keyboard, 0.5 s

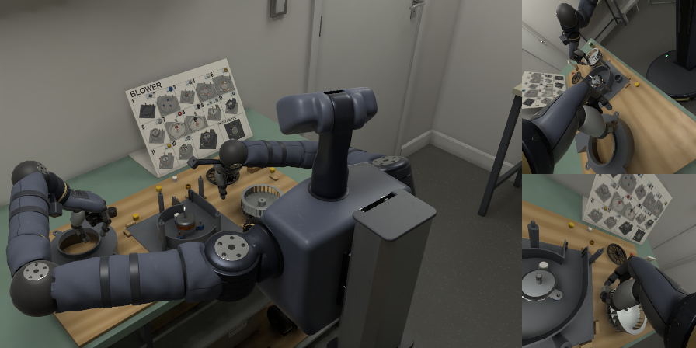R -93 942 1269, 0 100 0, -23 0 97, 4, tips 15 33 124, 16 59 126, 7 45 63, -10 43 56, -22 41 51. L -379 868 990, 0 100 0, -84 0 -54, 12, tips 15 -28 124, 15 -66 125, 6 -44 74, -10 -40 66, -21 -39 59. Base. Camera 1050, 1 57 82, 100 -2 0

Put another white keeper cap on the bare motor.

R> a56 f35 s52 e1 x4
